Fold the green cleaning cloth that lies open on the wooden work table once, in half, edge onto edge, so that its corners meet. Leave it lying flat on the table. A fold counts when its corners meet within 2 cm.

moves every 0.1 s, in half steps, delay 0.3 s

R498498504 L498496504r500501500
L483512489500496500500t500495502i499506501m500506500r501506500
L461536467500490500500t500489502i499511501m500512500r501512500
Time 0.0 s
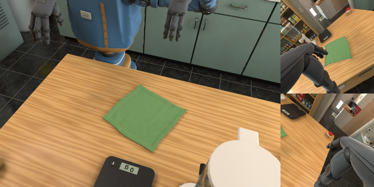C548 R423616433500600500469500405096t517487622i529606624m506607625r482607621e369591500 L535617445500600500531500595096t517513622i529394623m506393625r482393621e585621507

L447550454500486500500i499511501m500512500r501512500
L445554453498486499500t500489500i499512500m500512500r501512500
L450554457498486499500t500490500i499512500m500512500r501512500
L452552461499486502500t500490500i499511500m500512500r501512500
L456552463499486502500t500488500i499511500m500512500r501512500
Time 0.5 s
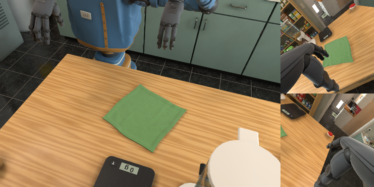C548 R423616432500600500469500405096t517487622i529606624m506607625r482607621e369591500 L525628436500600501522499598079t517501624i528407625m506406625r483407621e583618503

L459554466498486499500t500489500i499512500m500512500r501512500
L461554470498486499500t500490500i499506500m500507500r500505500
L467554472497486501500t500491500i500505500m500505500r500505500
L471552477497486501500t500498500i500503500r500503500
L476552481499486502500t501486497i499511498m500506499
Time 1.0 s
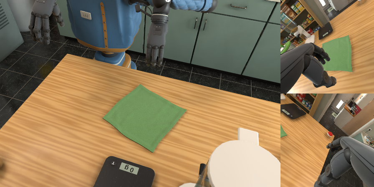C548 R423616433500600500469500405096t517487622i529606624m506607625r482607621e369591500 L514643425501600501509499600045t517485624i526424625m506424625r485424621e578613495

L478552485500486500500t500498500i500501500m500502500
L484552488498486499500t500488498i500506499m500504499
L488550492498486499500t499505501i500495501m500499501e480490477
L493546496499486502500m500499500e481488479
L496530500499488502500e488488488
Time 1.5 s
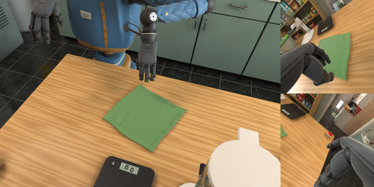C548 R423616433500600500469500405096t517487622i529606624m506607625r482607621e369591500 L508659419500600500495500600030t517476623i526430624m506428624r485427621e573611487

L498514504t500503500m500499500e493496492
hold
hold
hold
hold
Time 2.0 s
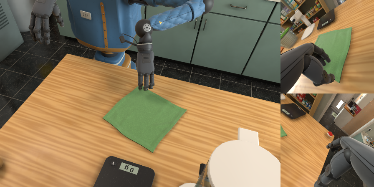C548 R423616433500600500469500405096t517487622i529606624m506607625r482607621e369591500 L507667418499600500487500599036t517480623i526427625m506427625r485427621e571609485

hold
L498494504
L497492505
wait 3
L499510502
L499536502
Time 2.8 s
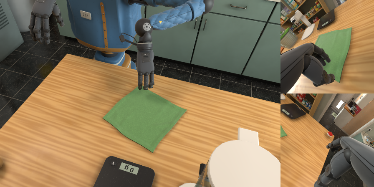C548 R423616433500600500469500405096t517487622i529606624m506607625r482607621e369591500 L507666418500600500487500599036t517480623i526427625m506427625r485427621e571609485

L499542502
L499524502
L500508504
L498504504
L499504502
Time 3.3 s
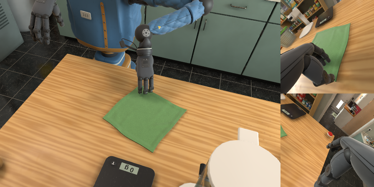C548 R423616433500600500469500405096t517487622i529606624m506607625r482607621e369591500 L507673418500600500487500599036t517480623i526427625m506427625r485427621e571611484

L499506502
L498506504
L500506504501500498500
R499498502
hold
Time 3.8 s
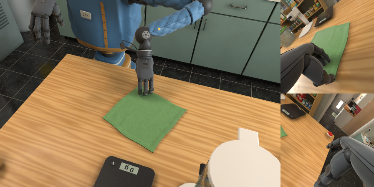C548 R423616433500600500469500405096t517487622i529606624m506607625r482607621e369591500 L507675418499600499487501599036t517480623i526427625m506428624r485427621e571611484

Lm500499501
hold
Lt501499501m500498501
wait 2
Lt500495500i500504500m500504500r500504500
Lt501485497i499508499m500504499r501507500
Lt503471491i499516496m500509498
L500506504t504465487i498519494m500510497r500505500
Lt503472487i499518494m500510497r500504500
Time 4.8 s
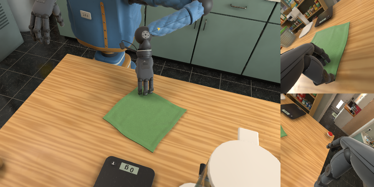C548 R423616433500600500469500405096t517487622i529606624m506607625r482607621e370591500 L507675418500600499487501599030t517476624i526430625m506430624r485430621e571611483

Lt502482491i499514495m500508498r500504500
L500504504t502483492r500504500
Lt502486494i499513496m500507499r500504500
L500506504t501490496i499511497m500506499
Lt501494498i499508498m500505499r500503500
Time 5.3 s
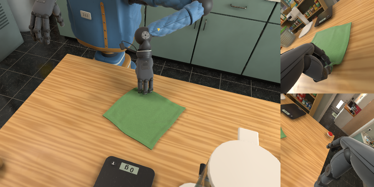C548 R424616433500600500469500405096t517487622i529606624m506607625r482607621e369591500 L507675418500600499487501599001t518455618i525439623m506437623r486437621e570611483

L500508504t502484493i499514495m500508498r500503500
Lt503478490i499518494m500510497
Lt503478489i499518493
Lt503477488m500510496r500501500
Lt503476488i498519492m500511496r500502500
hold
hold
Lt503476487i498520492m500512496r500501500
hold
hold
Li498521491m500512495r500501500
Lt503475486
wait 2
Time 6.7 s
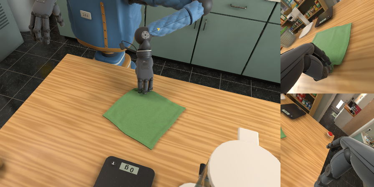C548 R423616433500600500469500405096t517487622i529606624m506607625r482607621e370591500 L507675418500600499487501599000t518456620i525440624m506439624r487445621e570611483

L502478496e493484496
L505460485504502500500m500512495e494474499
L510448467502504501500r500501500
L514448453497506501500m500512495
L511448436496512500500i498522491
L505456427494522499500
L490466421491538500500m500512495
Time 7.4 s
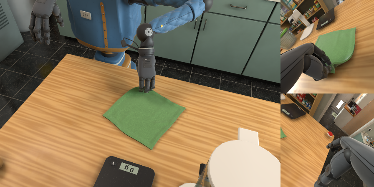C548 R423616433500600500469500405096t517487622i529606624m506607625r482607621e369591500 L509666411500600500490500599000t518455620i525440624m506439624r487445621e570606483

L475478425491552500500t504474486r500501500
L458488437490560497500i498522490m500512495
L447496449490564497500
L437502464490566497500t503474486i498523490m500512494r500501500
L431508477491568496500
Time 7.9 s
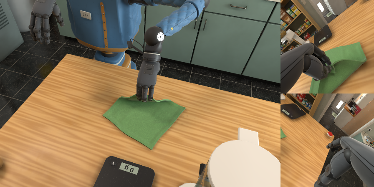C548 R424616433500600500469500405096t517487622i529606624m506607625r482607621e369591500 L505658390499600494529506596000t519455620i525440625m506441625r487446621e562602477

L428516493492568494500i498524490m500510495e451520460
L428524505492566494500e448514461
L440530508494560495500r500501500e448516465
L454536508496552496500t503474485e451520469
L470536507497540496500m500510495e459522475
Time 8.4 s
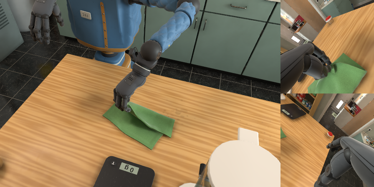C548 R424616433500600500469500405096t517487622i529606624m506607625r482607621e369591500 L486662384498599488580509560000t519454620i525439625m506444624r487447621e550605466

L485536504498530495500i498525489e461518479
L493524501499518497500e471514486
Le484508492
hold
hold
